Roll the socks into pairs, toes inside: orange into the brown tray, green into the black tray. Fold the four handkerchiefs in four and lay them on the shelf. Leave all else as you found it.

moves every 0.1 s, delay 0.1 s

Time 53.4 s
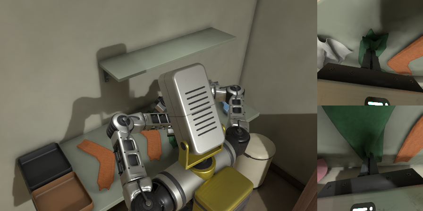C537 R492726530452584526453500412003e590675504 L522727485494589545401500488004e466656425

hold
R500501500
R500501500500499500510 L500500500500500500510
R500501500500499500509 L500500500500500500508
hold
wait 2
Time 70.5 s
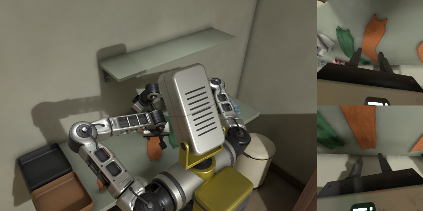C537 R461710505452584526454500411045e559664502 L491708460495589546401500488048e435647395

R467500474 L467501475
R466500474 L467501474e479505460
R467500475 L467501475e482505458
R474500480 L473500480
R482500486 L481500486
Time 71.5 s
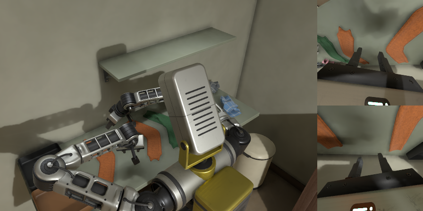C537 R441710489452584525454500411045e538663493 L471708445494589545401500488048e423651369

R493500494500500500497 L493501494
R485501488 L484502488
R476503482 L476504482
R471506479 L472507478
R471509478 L471511478
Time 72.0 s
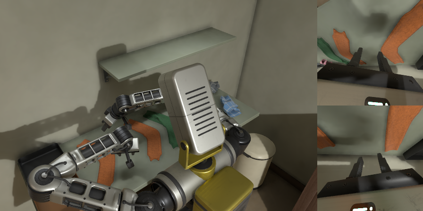C537 R433711483452584525454500411042e528664487 L463709439495589545401500488045e420657355

R474511480 L473513480500500500497
R477513483500500501497 L477515482
R479515484 L479517484e504513473
R481520486 L482523486
R484524488 L484526488
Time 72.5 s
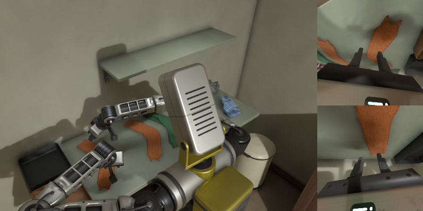C537 R420718473452584525454500411039e516670475 L450718428495589546401500488042e421666337

R489523492 L489525491
R494518495 L493519495
R497510498 L497510498
R499503499 L499503499499499500500
hold
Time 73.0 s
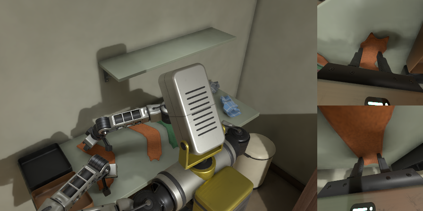C537 R416727469451584525454500411039e512674471 L445728425495589545401500487042e422671333

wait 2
R500502500 L500501500
L500502500
R500502500
R500503500 L500502500500500500500
hold
R500504500
hold
L500503500
hold
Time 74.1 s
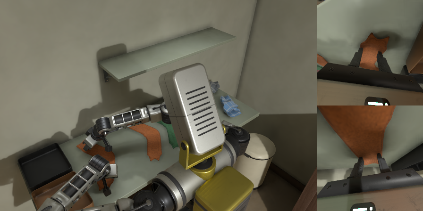C537 R416727469451583526454500411039e512674471 L445728425494589545401500487042e422671333

R500503500499500499495 L500503500500500500495
hold
R500504500
L500502500499500499500
R500504500500500500495 L500502500499500499494
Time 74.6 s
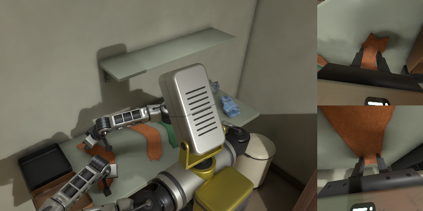C537 R416727469451584525454500411030e512675471 L445728425494589545401500487031e422671333

L499503500
R500503500500500499495 L499503500500500500495
hold
R500503499499500499495 L500503499499500500495
R500504499
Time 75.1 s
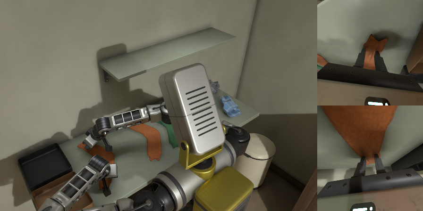C537 R416727469452584525454500411020e512674471 L445728425494589546401500487021e422671333

R500504500500500500494 L500503500499500499494
hold
R500503500500500499496 L500503500500500500495
hold
R500504500499500500497 L500503499499500500497
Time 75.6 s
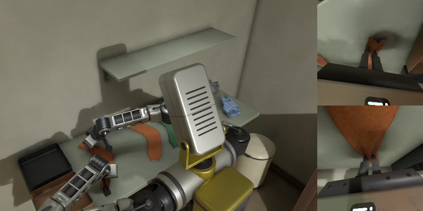C537 R416727469452584526454500411011e512674471 L445728425494589546401500487011e422671333

hold
R500504500500500499497 L500503500499500499497
hold
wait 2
L500503500500500500500
hold
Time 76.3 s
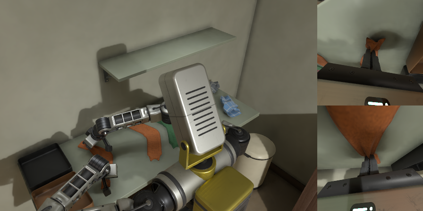C537 R416727469451584526454500411004e512674471 L445728425494589545401500487003e422671333

hold
hold
R500496500 L500496499
R500487500 L501487499
R501477500 L502477501
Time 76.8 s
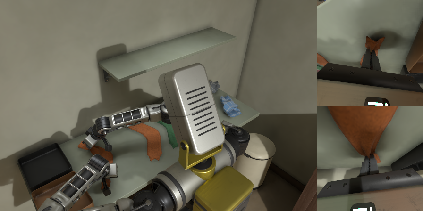C537 R416724469452584525454500411004e513673471 L446724424494589545401500487003e422670333

R503472502 L504471503
R508471506 L509470507
R514473511 L515473511
R520477515 L520478515
R523483518 L523484518e498478532
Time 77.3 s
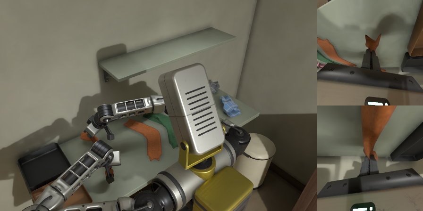C537 R423709475452584526454500411004e518664477 L453709430494589545401500487003e421663341

R524491519 L524491519
R524498518 L523497518
R523500518 L524500518
R524500519 L525499519
R526500520 L526499520
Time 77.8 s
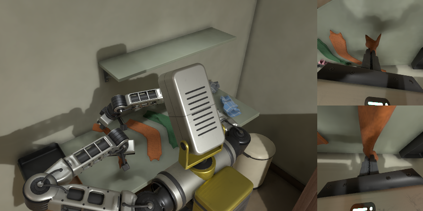C537 R436707485452584526454500411004e531662489 L466708441494589545401500487003e421654361

R526500520 L526500520e509487537
R526500520 L526500520
R527500521 L527499520
R527500521 L527500521
R527500521 L527500521
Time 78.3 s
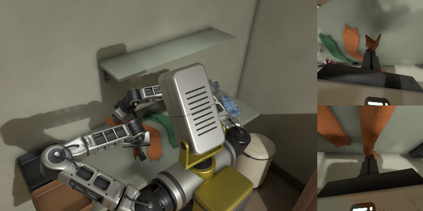C537 R450707496452584526454500411004e547662498 L480708452494589545401500487003e428648382

R527500521 L527500521
R527500521 L527500521e521493531
R527500520 L527500520
R527501520 L527500520
R528503522 L529502522
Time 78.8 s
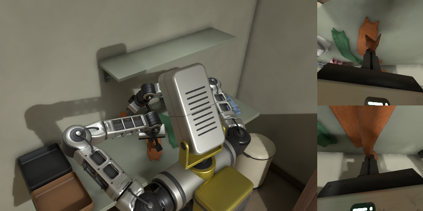C537 R465707508452584525454500411004e563664503 L495708463494589545401500487003e439646399

R529505523 L529505522
R522509517 L522509516
R512514509 L511513509
R498522499 L498521499
R489527492 L489527491
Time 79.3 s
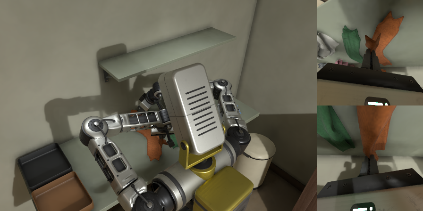C537 R473714515452584525454500411004e572668505 L503714470494589545401500487003e446649409

R484528488 L484528487
R484525487 L484525488
R487521490 L487521490
R492515494 L492516493
R496508497 L496508497
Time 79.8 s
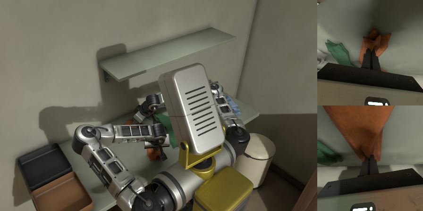C537 R466727509452584526453500411004e564673505 L496727465494589546401500487003e440655406

L499502499
hold
hold
hold
R500500500500500500500
hold
hold
hold
R500500500
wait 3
R500501500500500500510 L499501500499500500510
R500501500500500500506 L499501500499500500506
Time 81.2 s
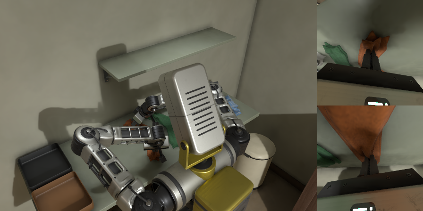C537 R466726509452584526453500412013e564673505 L496727464494589545401500488013e440655406

L500501500
hold
R500500501500500500510 L500501500500500500510
hold
R499500500
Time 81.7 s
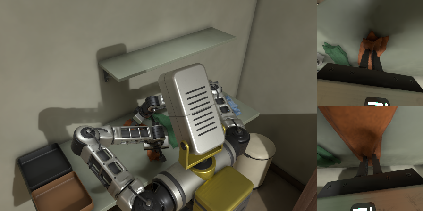C537 R466726509452584526453500411019e564673505 L496727464494589545401500488019e440655406

hold
R500500500500500500510 L500501500500500500510
hold
R500500500500500500509 L500501500500500500510
hold
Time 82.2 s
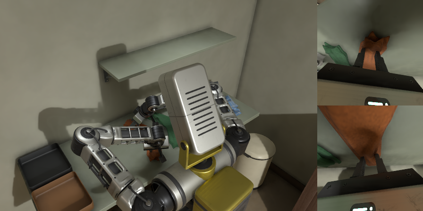C537 R466726509452584526453500412038e564673505 L496727464494589545401500488038e440655406

R500500500500500500510 L500501500499500500510
hold
hold
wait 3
R500490500 L499491500
R500480500499500500500 L498480499
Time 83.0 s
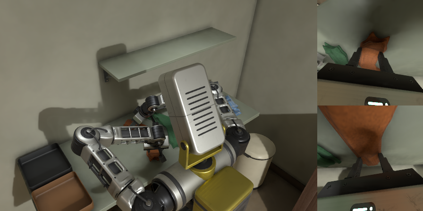C537 R466726509452584526453500412048e564672505 L496727464494589545401500488048e439654406

R500475499499502499500 L497475498
R501477500499505498500 L495476496
R503482499497509498500 L490481494
R507490499496512497500 L485487491
R510495498496514496500 L481491488
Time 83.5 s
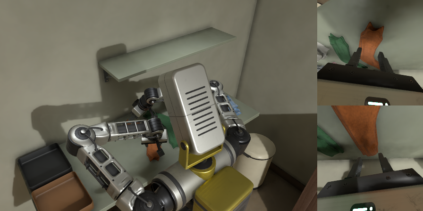C537 R468714509458586528443498418048e562667504 L491715461494589545401500488048e436649398

R512496497496514495500 L478493485
R514497496496514495500 L476494484
R515498495496514496500 L474494483
R515498494496514496500 L474495483
R514498494496515496500 L474497484e487502467
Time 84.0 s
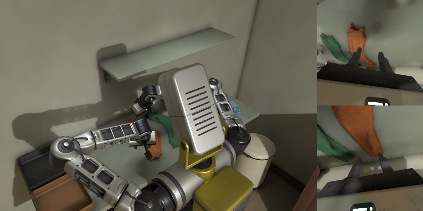C537 R475713507472591530424498435048e561664503 L479711453494589545401500488048e427650381

R513499493496514496500 L476498486e490502470
R512500492496514496500 L479499486
R509500492496515497500 L482500488
R507500492496515499500 L484501489499501500503
R507501492497515500500 L484500490498502500500
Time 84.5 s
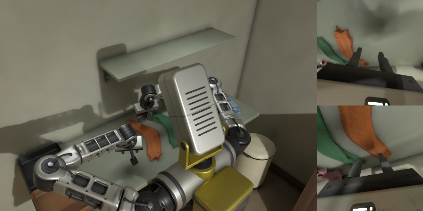C537 R481712503486595529409499459048e559662502 L468711445495589545401500488049e422653366

R507501492497515500500 L484500490498502500500
R507500491497514500500 L484500490498502500500
R507500491497514500500 L485501489498502500500
R507500491497515500500 L485500490498502500500
R507501491496515500500e499496499 L485500490498503500503
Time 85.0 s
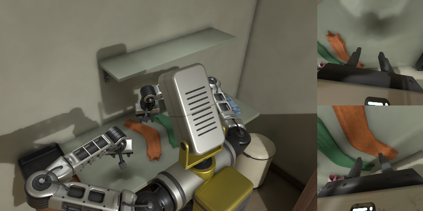C537 R486712497495596526401498490048e558662502 L458711438497591541400500493051e420657355

R507500492496515500500 L486500491498503500500
R507500491497515500500 L487501491498502500505
R507501491497515500500 L488501491498502500500
R507500491497515500500 L488500492498502500504
R508500491497515500500 L489500493498502500500
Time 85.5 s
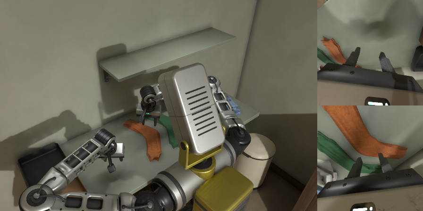C537 R489712493501598521401497516048e558660501 L452711434499592538400500497057e420660347

R508500491497515500500 L491500494498502500500
R507500490496515500500 L493500495498502500500
R507500490496515500500 L494500496498502500503e501499496
R508501489497515500500 L496500497498502500500e501497498
R508501489498514501500 L498500498498502500500
